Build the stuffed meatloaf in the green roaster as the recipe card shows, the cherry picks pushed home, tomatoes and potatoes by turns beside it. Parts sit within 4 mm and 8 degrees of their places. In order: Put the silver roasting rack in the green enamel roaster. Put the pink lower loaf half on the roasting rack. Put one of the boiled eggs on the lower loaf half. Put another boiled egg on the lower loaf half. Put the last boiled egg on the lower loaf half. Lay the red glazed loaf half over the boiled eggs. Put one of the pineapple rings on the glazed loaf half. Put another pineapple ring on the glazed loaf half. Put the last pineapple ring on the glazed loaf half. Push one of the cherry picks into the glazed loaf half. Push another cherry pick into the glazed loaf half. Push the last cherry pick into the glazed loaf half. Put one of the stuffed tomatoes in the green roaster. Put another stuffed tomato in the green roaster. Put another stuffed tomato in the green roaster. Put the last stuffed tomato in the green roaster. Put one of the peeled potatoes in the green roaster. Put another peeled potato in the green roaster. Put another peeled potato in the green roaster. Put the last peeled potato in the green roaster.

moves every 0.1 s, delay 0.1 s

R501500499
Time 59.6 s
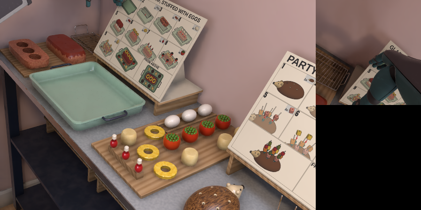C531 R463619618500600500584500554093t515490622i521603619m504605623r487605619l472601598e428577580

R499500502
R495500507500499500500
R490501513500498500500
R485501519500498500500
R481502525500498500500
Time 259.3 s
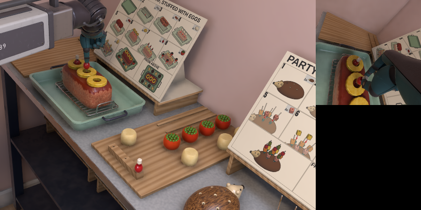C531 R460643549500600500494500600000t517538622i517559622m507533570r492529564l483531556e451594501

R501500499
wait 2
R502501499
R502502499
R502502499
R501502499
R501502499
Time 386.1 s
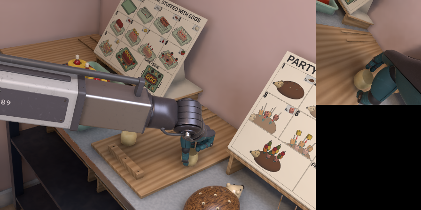C531 R544671471508600504541493591058t515511622i523584623m507584623r492532578l482532570e508618438

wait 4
R500500501
hold
hold
hold
Rt500504500i500496500m500497500
Rt500507500i500493500m500493500
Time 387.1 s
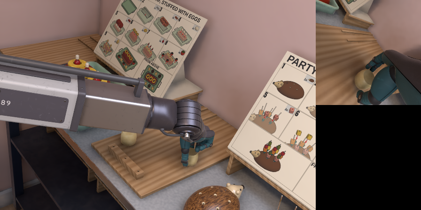C531 R544672471508600504541493591058t515511622i523584623m507584623r492532578l482532570e508619438

Rt500510500i500495500m500490500
Ri500495500m500495500
Ri500495500m500496500
Rt500499499i500498500m500499500r500499499
Rt501506498i500496500m499495499r500499496l501499497
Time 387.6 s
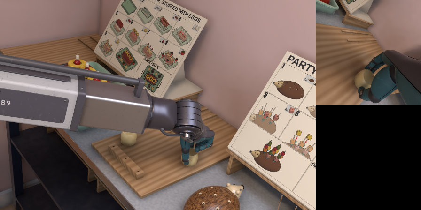C531 R544672471508600504541493591042t515519622i524576623m507576623r492532578l482532570e508619438

Rt502514496i499493499m499492498l502499496
Rr500499496
Rt501517496i499489498m500489497r500499496l502499496
Ri499489499r500499496l501499496
Rm500490498r500499496l501499496
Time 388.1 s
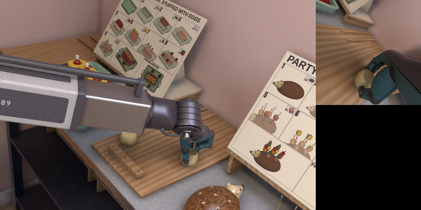C531 R544672471508600504541493591039t515520621i524574623m506573622r492530573l483531565e508619438

Rr500499496l501499496
Rr500499496l501500497
R501499500t500514497i499491499m500491498r500499496
R501497500t500512498i499492499m500492498r500499496l500501498
R500495501t500511498i499493499m500493498r500500496
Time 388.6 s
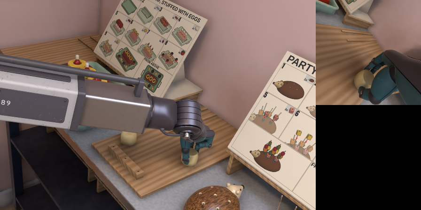C531 R544671471508600504541493591039t515519622i524573623m506573623r492528568l484530559e508619438

R500494501t500509498i500495499m500495498l500501498
R501493500t500509499m501496499r500500497
R501492500t500508498i500496499r500500497
R501491500t501514497i499494499m500494498
R500493500t501516496i499493499m500493498
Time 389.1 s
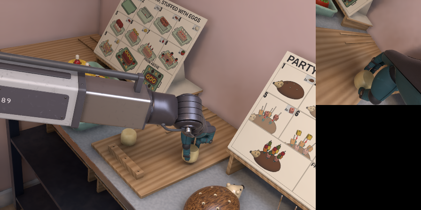C531 R544668472508600504541493591040t514518622i524573623m507573623r492528564l483531556e508616438

Rt502518496i499492499m500491498
hold
R501500500i498491499
Rt502516496
R499496501500498500500t502514497i499492499m499492497
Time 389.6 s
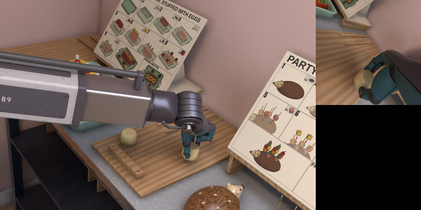C531 R544666472508600504541493591039t515519622i524573623m507573623r492528564l483531556e508615438

R497490504500497500500t501513497i499493499m499493498
R494484509500495500500t501512498i499494499
R491479514500492500500
R488479518500488501500t501513497
R486482522500485501500t501515497
